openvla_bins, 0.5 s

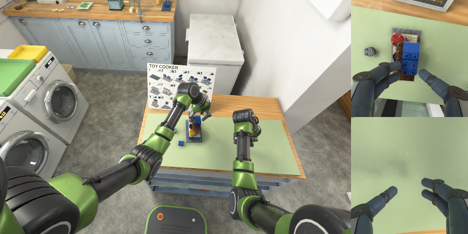R 371 136 884, 0 56 83, -99 -11 8, 42, tips 0 -30 145, 12 29 146, -12 29 146. L 128 11 878, 1 56 83, 100 0 -1, 32, tips 0 25 145, 12 -24 147, -12 -24 146. Base. Camera 884, 0 -56 -83

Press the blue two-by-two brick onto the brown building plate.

128 128 128 128 128 128 85 128 128 128 128 128 128 128 128 128 129 127 128 128 128 128 34 128 123 128 128 135 128 128 133 128 128 128 128
